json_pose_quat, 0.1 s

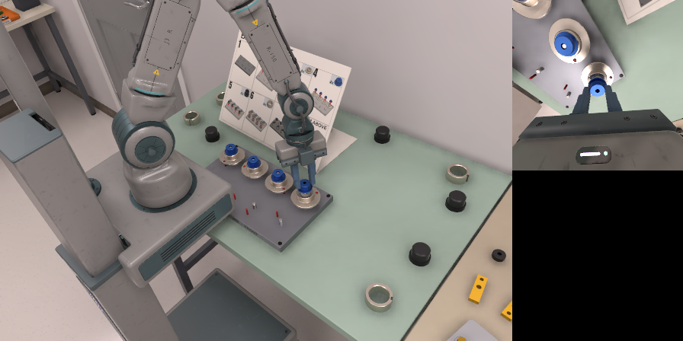R 313 -229 94, -7 -12 -99, 87 -50 -1, 28. Base. Camera -251 -729 850, 47 56 -68, 68 -72 -12
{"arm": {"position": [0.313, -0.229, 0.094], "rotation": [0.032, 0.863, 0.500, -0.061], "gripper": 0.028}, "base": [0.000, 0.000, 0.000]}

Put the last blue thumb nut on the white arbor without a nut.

{"arm": {"position": [0.313, -0.229, 0.086], "gripper": 0.000}}
